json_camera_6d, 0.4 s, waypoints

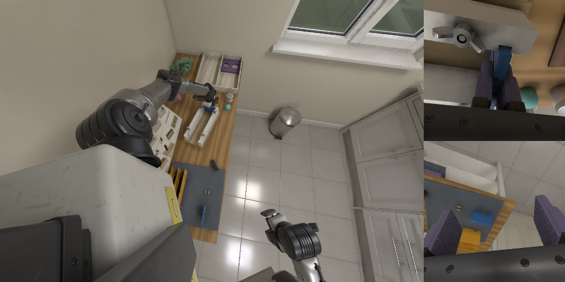R 229 326 536, 0 36 93, 34 88 -34, 94. L -19 -245 1031, 0 36 93, 41 -85 33, 9. Base. Head 70 69. Camera 1808, 0 -36 -93
{"right": {"position": [0.229, 0.326, 0.536], "rotation": [0.940, -0.318, 0.123, 0.341, 0.877, -0.339], "gripper": 0.094}, "left": {"position": [-0.019, -0.245, 1.031], "rotation": [-0.912, -0.382, 0.148, 0.409, -0.851, 0.328], "gripper": 0.009}, "base": [0.000, 0.000, 0.000], "head": [1.223, 1.201]}

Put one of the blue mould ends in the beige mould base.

{"right": {"position": [0.229, 0.327, 0.535], "rotation": [0.940, -0.318, 0.123, 0.341, 0.877, -0.340], "gripper": 0.094}, "left": {"position": [-0.019, -0.245, 1.031], "rotation": [-0.912, -0.382, 0.148, 0.409, -0.852, 0.326], "gripper": 0.020}, "base": [0.000, 0.000, 0.000], "head": [1.223, 1.201]}
